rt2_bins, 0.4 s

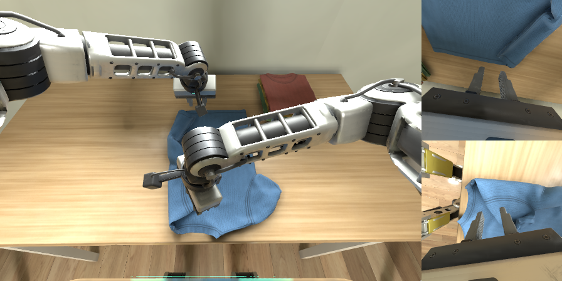R 271 40 870, 0 15 -99, 89 44 7, 34. L 573 42 892, 38 0 -93, 0 100 0, 31. Base. Head 0 54. Camera 113 0 1325, 58 0 -81, 0 -100 0

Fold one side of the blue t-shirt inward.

0 120 132 125 127 127 138 176 128 128 128 128 128 128 183 128 128 128 128 128
